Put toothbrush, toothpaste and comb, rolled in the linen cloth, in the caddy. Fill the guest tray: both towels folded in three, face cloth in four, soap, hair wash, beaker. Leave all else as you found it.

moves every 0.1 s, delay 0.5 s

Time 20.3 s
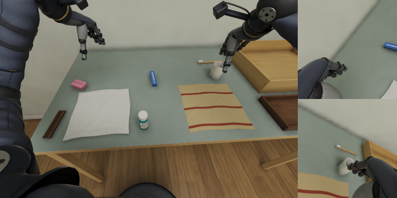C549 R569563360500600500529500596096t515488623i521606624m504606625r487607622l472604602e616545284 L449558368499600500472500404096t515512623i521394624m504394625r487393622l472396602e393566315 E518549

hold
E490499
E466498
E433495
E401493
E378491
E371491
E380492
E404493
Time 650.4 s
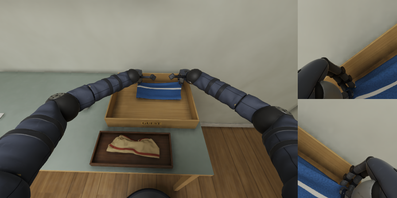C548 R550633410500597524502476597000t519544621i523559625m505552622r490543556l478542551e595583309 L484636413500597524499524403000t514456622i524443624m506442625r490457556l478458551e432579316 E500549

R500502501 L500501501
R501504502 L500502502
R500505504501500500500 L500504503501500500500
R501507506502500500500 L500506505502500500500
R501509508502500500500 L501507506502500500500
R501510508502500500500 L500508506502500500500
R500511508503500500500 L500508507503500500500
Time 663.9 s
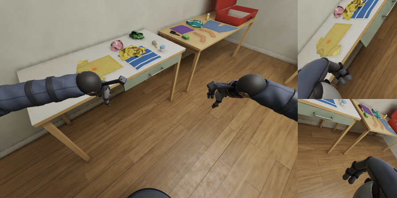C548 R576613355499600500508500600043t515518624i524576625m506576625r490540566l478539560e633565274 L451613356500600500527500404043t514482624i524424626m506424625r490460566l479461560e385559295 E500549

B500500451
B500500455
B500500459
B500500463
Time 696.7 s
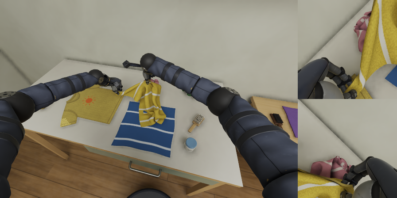C548 R498620397500600500506500600005t514539623i523559625m505558624r490543556l478541551e560575321 L450644398500600500461500408001t521460623i523442625m505446624r490457556l478458551e405570309 E500549

R502495500t501507498i499495499e503495501
R503494500t501507498i500496499m500497499e503494502
R503494500t501507498r499499501
R503494501
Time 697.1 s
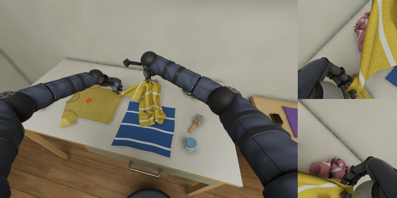C548 R499618397500600500506500600007t515537624i524559625m506559625r490543556l478541551e560574322 L451644398500600500461500408001t521460623i523442625m505446624r490457556l478458551e405570309 E500549

Rt500506498r500499501l501500501
Rr500500501
Rr500500501
Rr500500501
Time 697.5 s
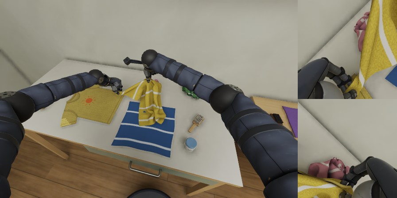C548 R500616397500600500506500600007t515536624i524559626m506558625r490543556l478541551e562572322 L451644398500600500461500408001t521460623i523442625m505446624r490457556l478458551e405570309 E500549

Rl500499501
hold
hold
R501497499r500500501
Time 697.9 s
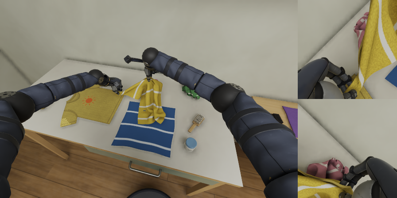C548 R500615398500600500506500600008t515536624i524558625m506558625r490542557l479541552e562572322 L451644398500600500461500408001t521460623i523442625m505446624r490457556l478458551e405570309 E500549

R502495500t500505498i499497499m500498499
R502494500t500505499r500499501l501500501
R502495500t500503500m500499500r500499501
R501495499r500499502l501500501
R501495499l500500501
R501495499l500500501
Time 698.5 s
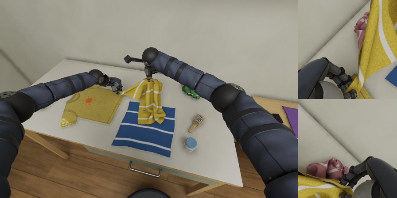C548 R501614398500600500506500600005t515537624i524557625m506558625r490542559l478540553e562572322 L451644398500600500461500408001t521460623i523442625m505446624r490457556l478458551e405570309 E500549

R501496500r500500501l500500501
R501495500
R502495500
R502495500r500500501l501500501
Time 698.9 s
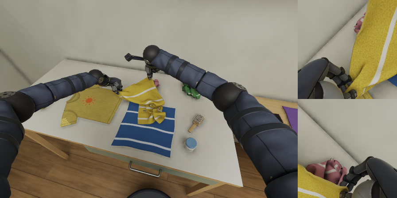C548 R501612398500600500506500600002t515539624i523556625m506557625r490541560l479540554e563571322 L450644397499600500461500408001t521460623i523442625m505446624r490457556l478458551e405570309 E500549

R502495500
hold
hold
hold
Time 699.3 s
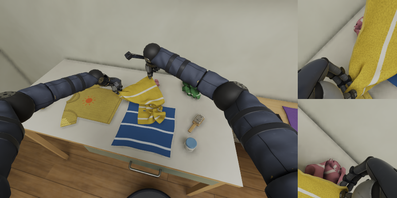C548 R502610397500600500506500600002t515540624i523556625m506557625r490541561l478540555e563570322 L450644397499600500461500408001t521460623i523442625m505446624r490457556l478458551e405570309 E500549

hold
hold
hold
hold
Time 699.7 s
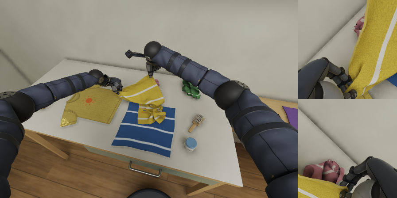C548 R502609398500600500506500600002t515540624i523556625m506557625r490541562l479540556e564570323 L450644398499600500461500408001t521460623i523442625m505446624r490457556l478458551e405570309 E500549

Rt500506498i500497500m500496499
Rt501514495i499493498m499492497r500500499l500500499
Rt503522490i498488496m499489495r500500497l500500498
Rt503523489m499489494
Rr500500497l500501498
Rt502521490r500501497l500501498
Rl500501498
R501499499l500501498 L500496499
